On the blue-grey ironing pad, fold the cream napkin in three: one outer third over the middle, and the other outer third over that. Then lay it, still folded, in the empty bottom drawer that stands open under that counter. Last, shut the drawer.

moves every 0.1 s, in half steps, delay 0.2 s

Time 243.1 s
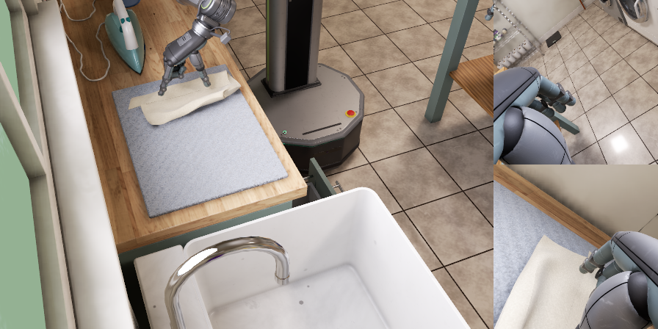C547 R449741550497600491407494463083t519486647i518622648m508552589r488548578l475546571e441704643 L676718578500600500466500594114t518513647i525376648m505376649r485375645l467377622e659706676

R575518482502486496500
R550532476
R530538476
R520536476
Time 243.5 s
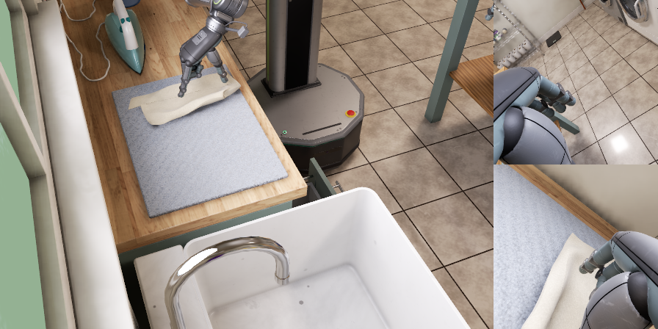C547 R463740547502600493412499453082t518487647i518622648m508552589r488548578l475546571e449707640 L676718578500600500466500594114t518513647i525376648m505376649r485375645l467377622e659706676

R514530479
R511522485
hold
hold
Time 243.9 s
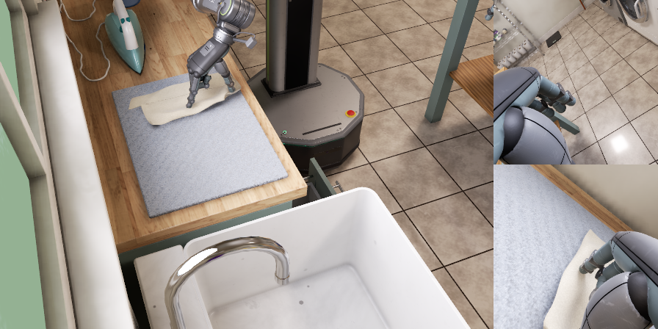C547 R467746543503600494412499452082t518487647i518622648m508552589r488548578l475546571e455710638 L676718578500600500466500594114t518513647i525376648m505376649r485375645l467377622e659706676

hold
hold
hold
hold
